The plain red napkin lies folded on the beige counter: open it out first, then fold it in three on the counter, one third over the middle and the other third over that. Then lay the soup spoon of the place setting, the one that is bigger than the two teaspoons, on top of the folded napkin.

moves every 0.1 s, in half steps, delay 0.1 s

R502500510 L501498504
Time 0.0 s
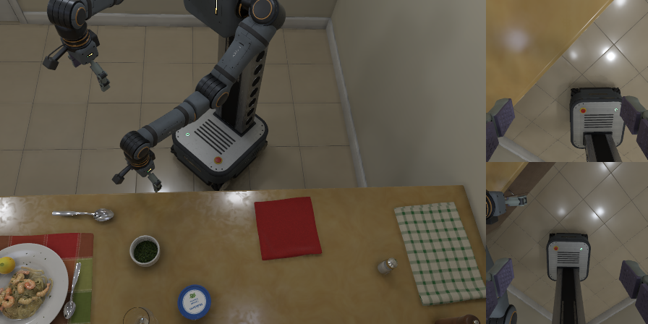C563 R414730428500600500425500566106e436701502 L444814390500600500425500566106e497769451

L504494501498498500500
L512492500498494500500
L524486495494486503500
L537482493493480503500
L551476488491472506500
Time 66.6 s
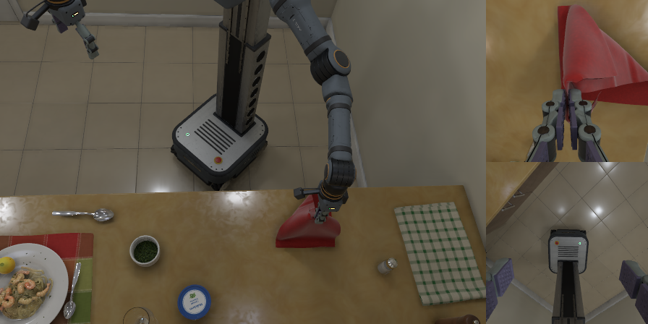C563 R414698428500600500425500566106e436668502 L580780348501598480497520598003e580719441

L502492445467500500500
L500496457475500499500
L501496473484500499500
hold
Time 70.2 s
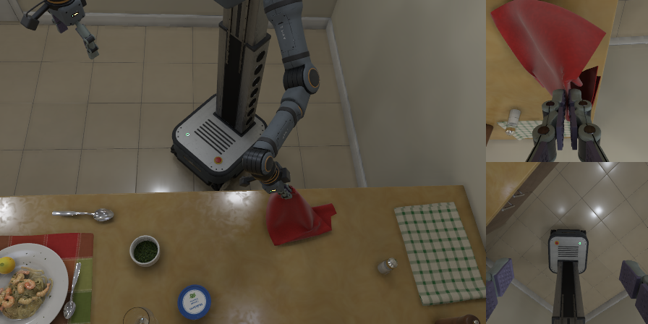C563 R414698428500600500425500566106e436668502 L557784370550587500498501600003e564740444

hold
hold
hold
L501498504
hold
hold
L501498504
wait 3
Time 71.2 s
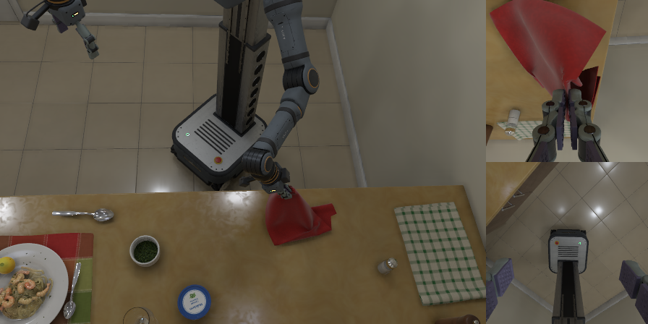C563 R414698428500600500425500566106e436668502 L557784370550587500498501600003e563740444

L502490500
L503482495498500500500
L506468489496502503500
L507458484493502505500
L510446478491504508500
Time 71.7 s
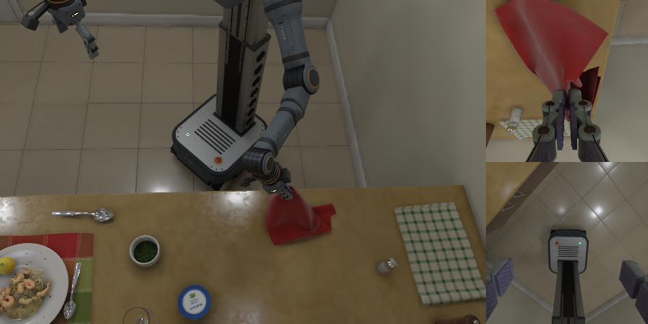C563 R414698428500600500425500566106e436668502 L557782368549587499499502600003e563739443

L512438475491504508500
L513432471491504508500
L510430469489504508500
L512430469489504508500
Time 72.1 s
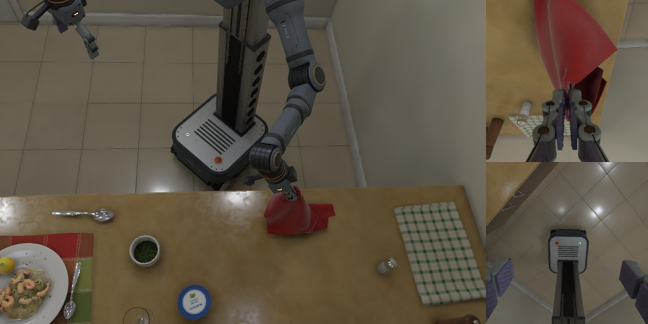C563 R414698428500600500425500566106e436668502 L559774364546589494500506600003e566735442

L512432469489506508500
L513430471487506509500
L513430471483506509500
L511430473482506510500
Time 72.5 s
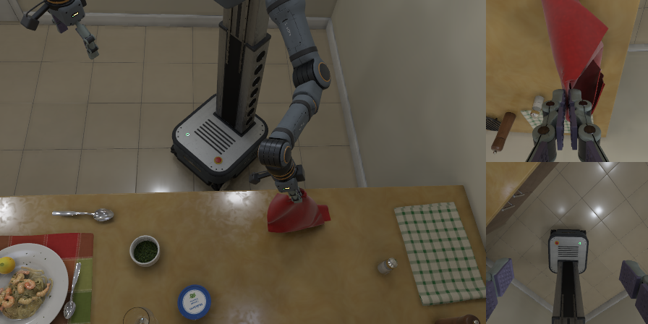C563 R414698428500600500425500566106e436668502 L561764359541590488503512599003e569729439

L513428473482506510500
L513428473481508508500
L511428473481508508500
L512434475481508508500
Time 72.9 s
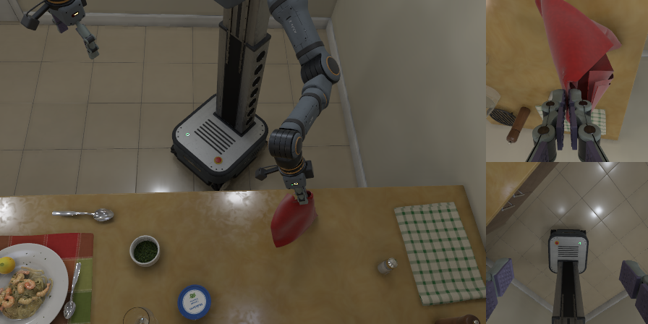C563 R414698428500600500425500566106e436668502 L562753354536591478505521598003e573723439

L510442480483506507500
L509452484487504507500
L506464491489504504500
L505476495
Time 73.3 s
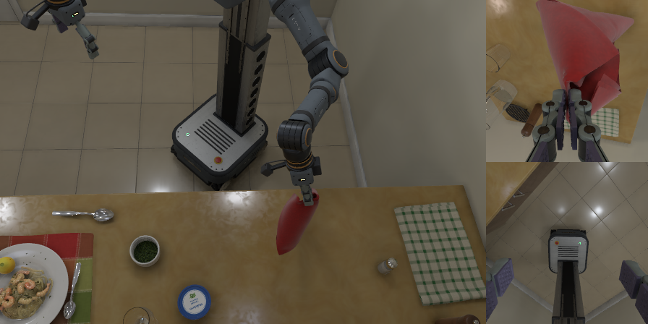C563 R414698428500600500425500566106e436668502 L564745350532590470507529595003e578717439

L502486500
hold
hold
hold
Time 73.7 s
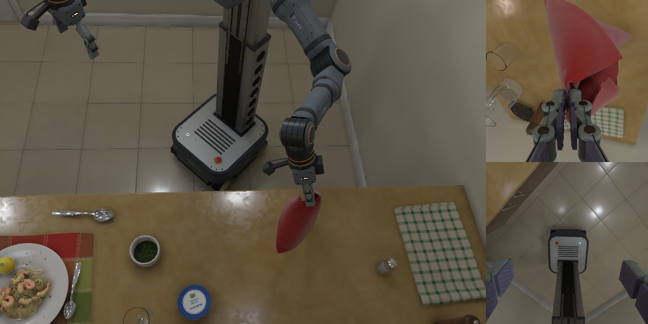C563 R414698428500600500425500566106e436668502 L564743349531589468508532595003e579715439

hold
hold
L502496508
hold
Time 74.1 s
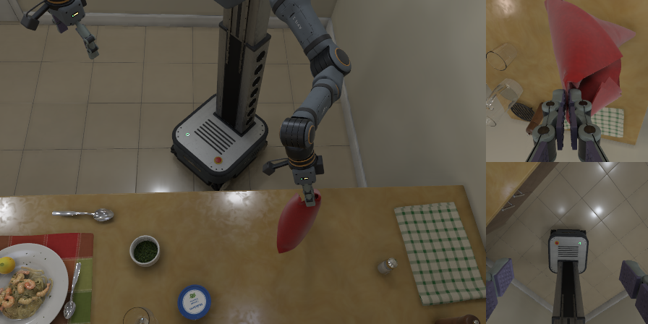C563 R414698428500600500425500566106e436668502 L564743349531589468508532595003e579715439

L502496508
hold
hold
hold
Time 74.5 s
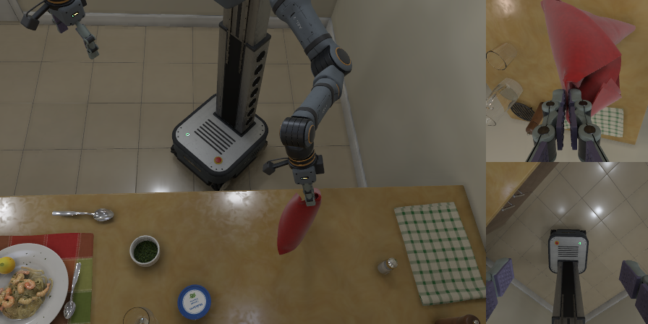C563 R414698428500600500425500566106e436668502 L564743349532589467508532595003e579715439

hold
hold
hold
hold
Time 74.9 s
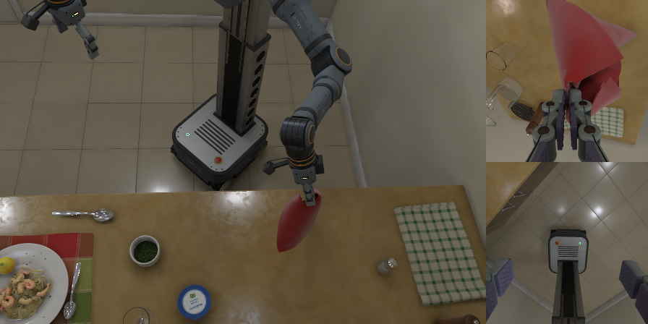C563 R414698428500600500425500566106e436668502 L564743349531589468508532595003e579715439

hold
hold
hold
hold
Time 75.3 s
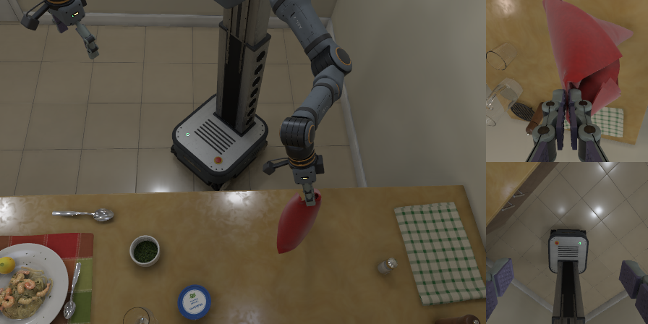C563 R414698428500600500425500566106e436668502 L564743349531589468508532595003e579715439

hold
hold
hold
hold
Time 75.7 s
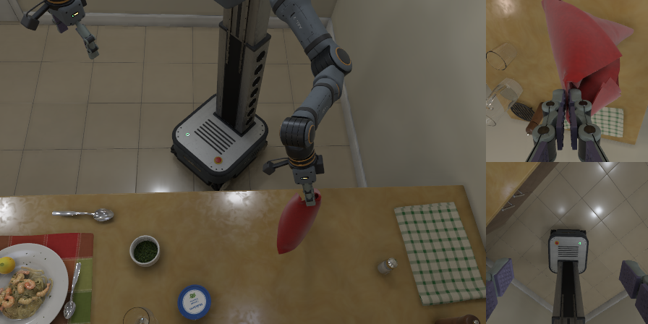C563 R414698428500600500425500566106e436668502 L564743349531589468508532595003e579715439

hold
hold
hold
hold
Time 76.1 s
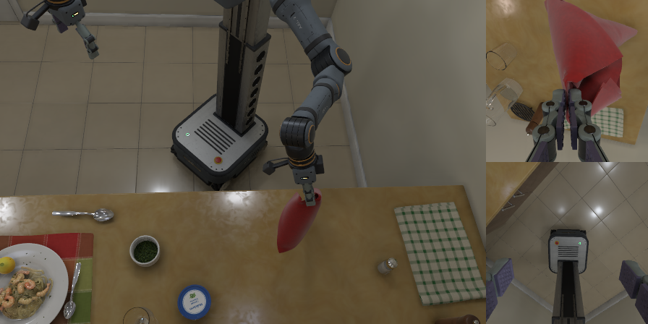C563 R414698428500600500425500566106e436668502 L564743349531589468508532595003e579715439

L503498507502502502500
L504496509504506501500
L506496511507510503500
L509494513509516504500
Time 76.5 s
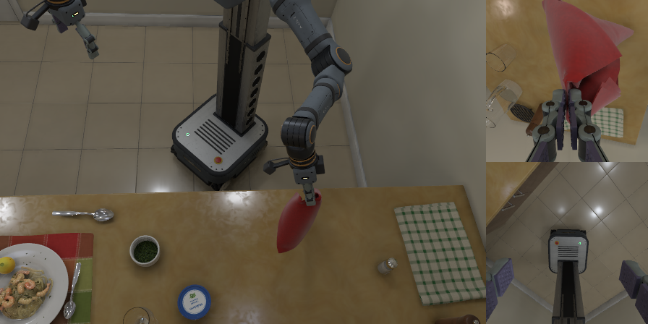C563 R414698428500600500425500566106e436668502 L564743349531590468509530595003e579715439

L511494516513520506500
L514492518515524505500
L512494518517526505500
L514492520517528505500
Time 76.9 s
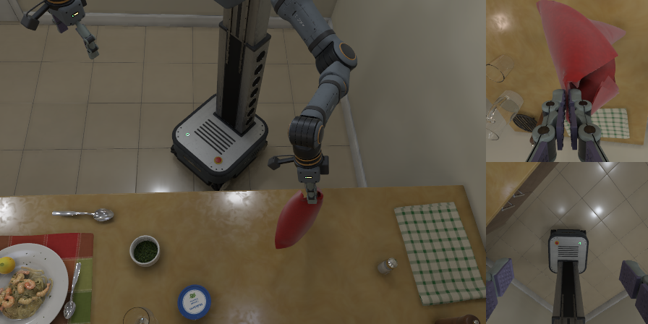C563 R414698428500600500425500566106e436668502 L566743351525592472518524595003e582711440

L512494520518528507500
L514492520518528507500
L514494520518528507500
L514494522517528505500
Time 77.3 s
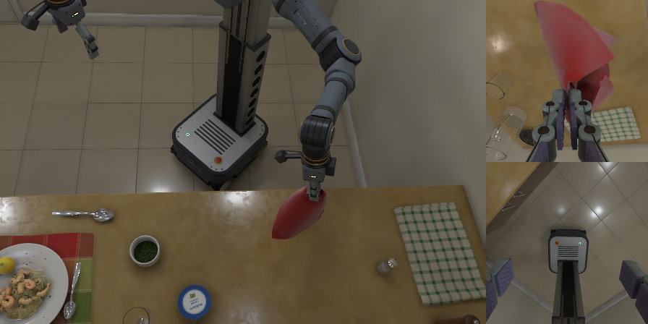C563 R414698428500600500425500566106e436668502 L568742352519596477531516594003e584708440

L514494522517528505500
L514494522517528505500
L514494522517526505500
L514494520517526505500
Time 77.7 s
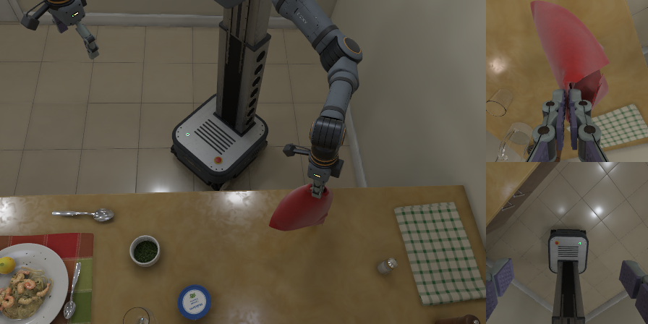C563 R414698428500600500425500566106e436668502 L570741354513598484544509589003e584707440

L512494520515524505500
L512494518513522506500
L509496517511518504500
L507496515509514502500
